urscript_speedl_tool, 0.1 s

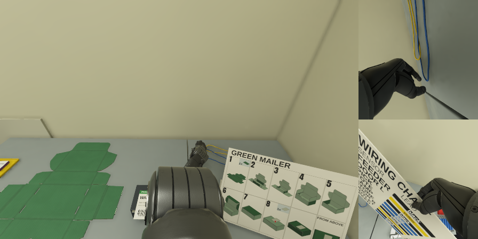R 288 158 -794, -17 98 10, 87 19 -46, 0, tips 13 33 104, 18 44 105, 4 43 104, -9 41 102, -23 40 91. L 97 683 682, -45 64 63, -80 3 -60, 7, tips 12 -25 104, 13 -53 106, 5 -36 62, -8 -34 55, -18 -33 50. Base. Head 86 34. Camera 1562, 0 56 83, 100 0 0

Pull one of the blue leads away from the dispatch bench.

speedl(in_tool([0.000, 0.000, 0.000, 0.00, 0.00, 0.00]), a=5) # right
rq_move(255) # right
set_thumb([0.000, 0.000, 0.000]) # right
set_index([0.000, 0.000, 0.000]) # right
set_middle([0.000, 0.000, 0.000]) # right
set_ring([0.000, 0.000, 0.000]) # right
set_little([0.000, 0.000, 0.000]) # right
speedl(in_tool([0.045, -0.018, 0.017, 0.00, 0.00, 0.00]), a=5) # left
rq_move(232) # left
set_thumb([0.000, 0.000, 0.000]) # left
set_index([0.000, 0.000, 0.000]) # left
set_middle([0.000, 0.000, 0.000]) # left
set_ring([0.000, 0.000, 0.000]) # left
set_little([0.000, 0.000, 0.000]) # left
set_base([0.000, 0.000, 0.00])
set_head([0.00, 0.00])
